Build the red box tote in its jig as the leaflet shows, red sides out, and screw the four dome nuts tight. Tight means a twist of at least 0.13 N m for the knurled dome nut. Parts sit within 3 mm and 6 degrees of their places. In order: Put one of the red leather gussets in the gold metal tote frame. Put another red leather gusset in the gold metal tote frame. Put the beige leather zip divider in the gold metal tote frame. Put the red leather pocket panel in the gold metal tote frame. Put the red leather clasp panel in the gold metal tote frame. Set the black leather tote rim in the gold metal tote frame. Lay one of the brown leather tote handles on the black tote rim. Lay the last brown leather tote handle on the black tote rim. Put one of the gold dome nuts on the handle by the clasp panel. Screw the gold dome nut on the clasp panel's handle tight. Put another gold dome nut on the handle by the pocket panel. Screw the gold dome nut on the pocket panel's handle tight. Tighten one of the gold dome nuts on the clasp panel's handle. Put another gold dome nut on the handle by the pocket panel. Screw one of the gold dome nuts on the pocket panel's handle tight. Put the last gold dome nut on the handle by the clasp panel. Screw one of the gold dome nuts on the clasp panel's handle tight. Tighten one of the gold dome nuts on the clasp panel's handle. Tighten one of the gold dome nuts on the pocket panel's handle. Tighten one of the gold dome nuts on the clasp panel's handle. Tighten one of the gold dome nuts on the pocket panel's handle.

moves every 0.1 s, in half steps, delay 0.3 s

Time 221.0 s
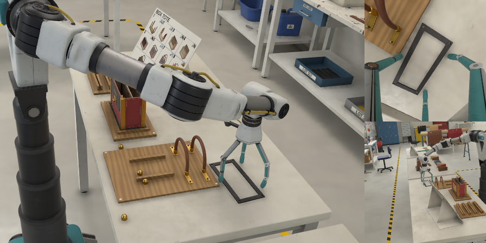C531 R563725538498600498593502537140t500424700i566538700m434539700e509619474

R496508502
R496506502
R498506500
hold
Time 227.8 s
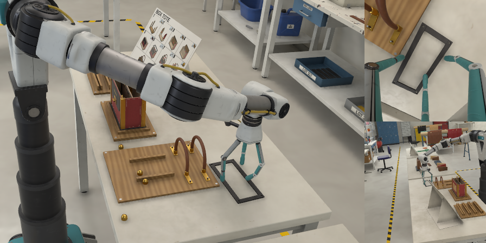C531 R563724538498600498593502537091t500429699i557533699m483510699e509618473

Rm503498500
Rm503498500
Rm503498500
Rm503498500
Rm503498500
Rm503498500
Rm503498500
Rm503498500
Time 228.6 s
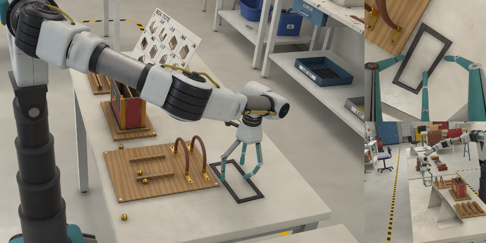C531 R563724538498600498593502537086t500429699i557533699m491505699e509618473

Rm503499500
Rm503499500
Rt500502500i498498500m500501500
Rt500510501i487492501m508495496
Rt500503500i497498500m501499500
Rt500505500i496498500m501499501
Rt500504500i496498500
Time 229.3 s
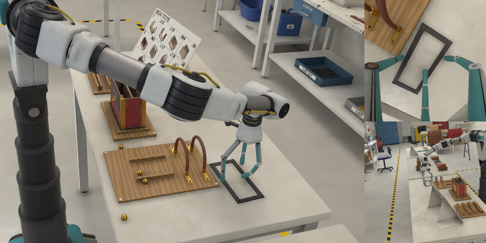C531 R563724538498600498593502537081t500429699i557533699m496502699e509618473

Rt500505500i495497500
Rt500505500i495497500
Rt500504500i496497500
Rt500505500i496497500
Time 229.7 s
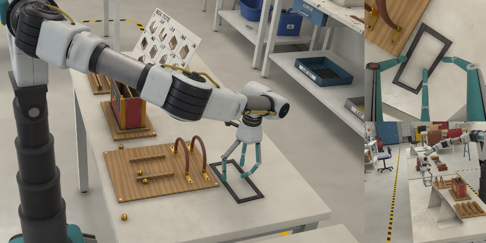C531 R563724538498600498593502537069t500437700i549529699m498501699e509618473

Rt500505500i496498500
Rt500505500i495498500
Rt500505500i495498500
Rt500505500i496498500
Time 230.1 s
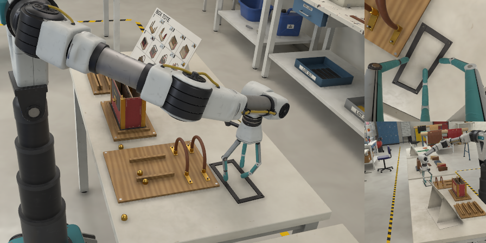C531 R563724538498600498593502537060t500443700i543525699m498501699e509618473

Rt500505500i496497500
Rt500505500i496497500
Rt500505500i496497500
Rt500505500i496498500
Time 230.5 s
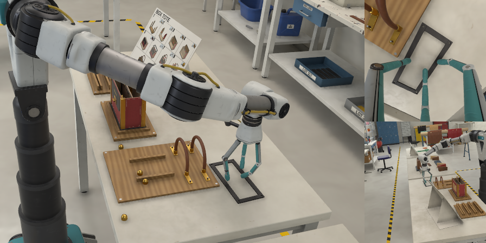C531 R563724538498600498593502537052t500449700i538522699m498501699e509618473

Rt500505500i496498500
Rt500505500i496498500
Rt500505500i496498500
Rt500505500i496498500
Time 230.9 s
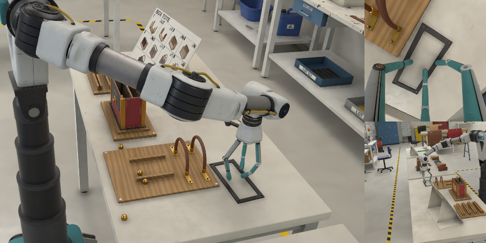C531 R563724538498600498593502537044t500456700i533519700m498501699e509618473

Rt500505500i496497500
Rt500505500i496497500
Rt500505500i496497500
Rt500505500i495498500
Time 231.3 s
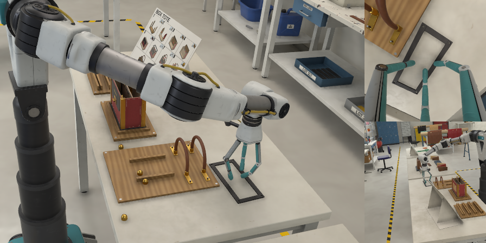C531 R563724538498600498593502537037t500462700i529517700m498501699e509618473

Rt500506500i495498500
Rt500506500i495498500
Rt500506500i496497500
Rt500506500i496497500
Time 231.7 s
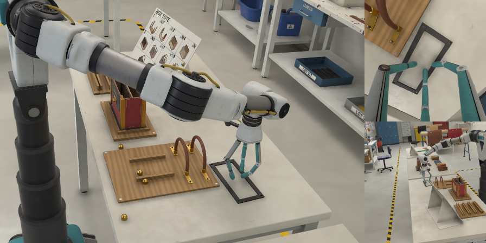C531 R563724538498600498593502537028t500468700i524513700m498501699e509618473

Rt500506500i496497500
Rt500506500i496498500
Rt500506500i496498500
Rt500506500i496498500
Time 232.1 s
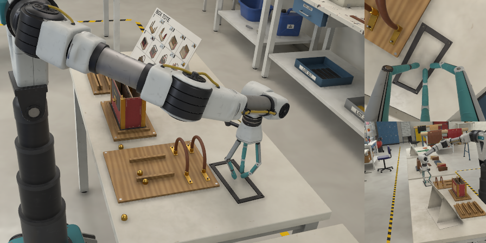C531 R563724538498600498593502537019t500476700i518510700m498501699e509618473

Rt500506500i496498500
Rt500506500i496498500
Rt500506500i496498500
Rt500506500i496498500
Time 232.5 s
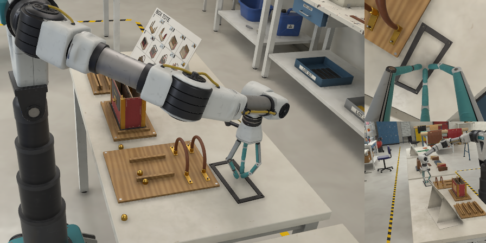C531 R563724538498600498593502537010t500484700i513508699m498501699e509618473

Rt500499500i500499500m493504500
R496496502500506500500t500492500i506503500m488507500
R496494504500514500500t500486500i511506500m484509500
R495490508500542500500t500484500i514509500m484509500
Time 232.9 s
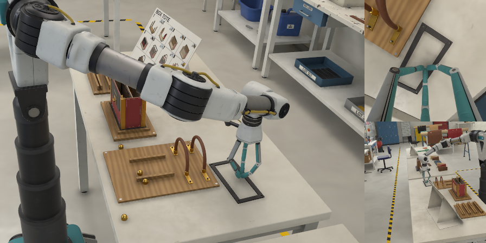C531 R563724538498600498593502537002t500491700i509505700m497502699e509618473

R495486510500568500500t500483500i515509500m484509500
R493480515500590500500t500483500i515509500m485509500
R491478519500600500500t500487500i512507500m488507500
R488476525500604500500e505490508
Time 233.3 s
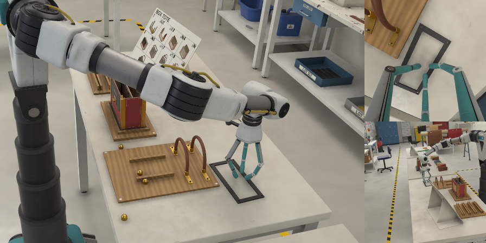C531 R563724539498600498595503530030t500478700i518510700m482511699e509618474

R484478529500604500500
R482480533500604500500
R480484533500604500500
R480490535500606500500
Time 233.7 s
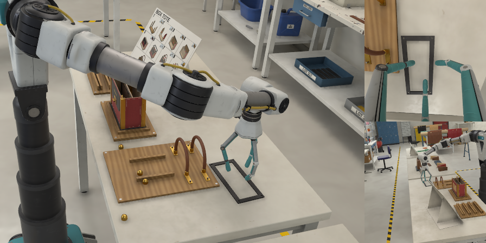C531 R563721542497600500597503478066t500460700i534520700m466520699e510618474

R480494535500606500500
R478496538500606500500
R478498538500604498500
R478496538500604498500
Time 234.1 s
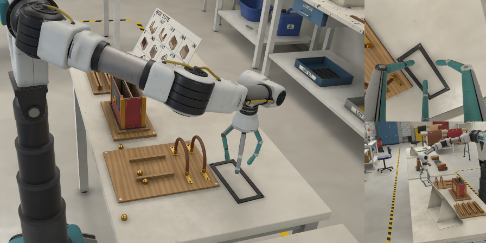C531 R563719547497600501569503428068t500460700i535520700m465520699e510616476

R480498537500604500500
R478498538500604500500
R478498538500604500500e506502524
R476498536500604500500
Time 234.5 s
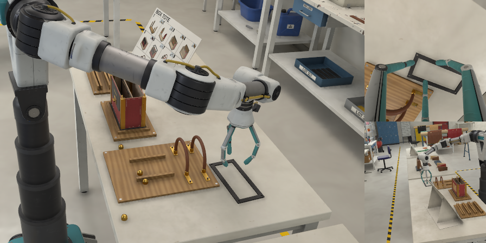C531 R561719552499600502518503402068t500460700i535520700m465520699e511617479

R478498536500606500500
R478498536500606500500
R480498535500606500500
R480498535500604500500
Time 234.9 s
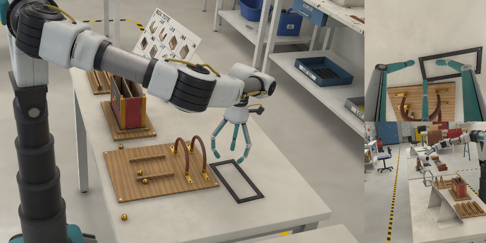C531 R559719556500600503461503408068t500460700i535520700m465520699e512618483

R480500533500604500500
R480506533500604500500
R482514531500604500500
R486520523500594500500
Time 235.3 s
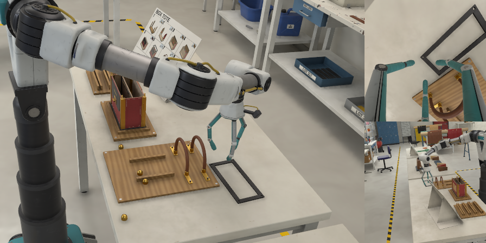C531 R555719560502600502416503446068t500460700i535520700m465520699e513619486

R489522517500578500500
R493522509500552500500
R494520504
R496516500
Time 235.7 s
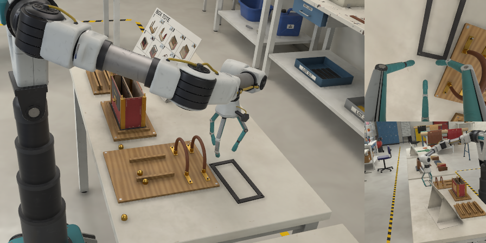C531 R551721564502600501400502500068t500460700i535520700m465520699e513621490

R498510500
hold
hold
hold
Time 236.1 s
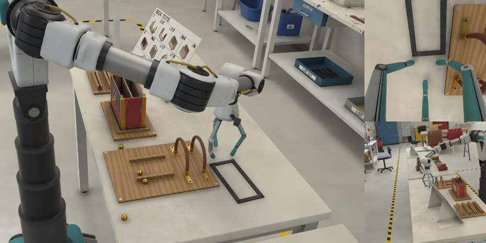C531 R550725565502600500403502522068t500460700i535520700m465520699e512623491

R496498502
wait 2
R496500496
R493502490
R493504486
R493504484
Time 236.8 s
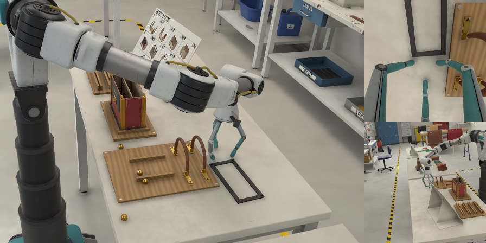C531 R550726565502600500403502522068t500460700i535520700m465520699e512624491

R493502488
R495500490
R497500490t500500499
R501500488
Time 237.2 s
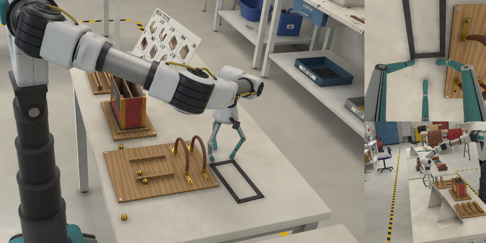C531 R549727563503600500403502522068t500460700i535520700m465520699e512624490

R503500484
R505500480i502500500
R506500476e499494484
R506500472i503500500
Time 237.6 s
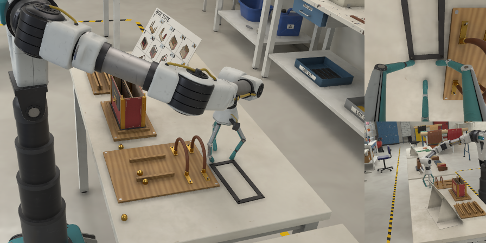C531 R549727561502600500403502522067t500460699i534520699m465520699e512624488

R508500467t500500501
R508500467
R510500465
R512500465t500499500i501499501
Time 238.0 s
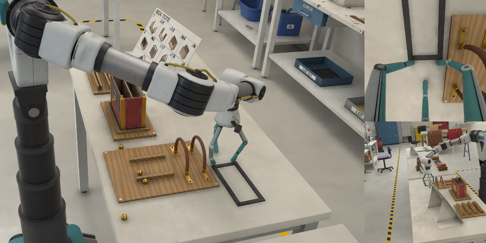C531 R550727558502600500403502522068t500460699i534521699m464521699e512623486

R512500465
R510500465t500498500
R510500465
R510500465
